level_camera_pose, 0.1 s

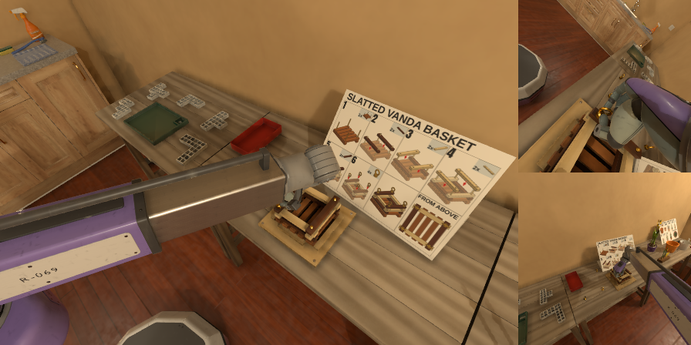R -28 607 437, 0 100 0, -82 0 58, 0, tips 17 34 104, 19 56 103, 7 36 87, -9 31 78, -18 33 70. Base. Camera 1485, -10 73 68, 99 14 0
R493652359500600500418500558000t500500500i500500500m500500500r500500500l500500500 B500500500

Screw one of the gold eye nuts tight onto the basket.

R493652359500600500435500576000t500504500i499501500l500500501
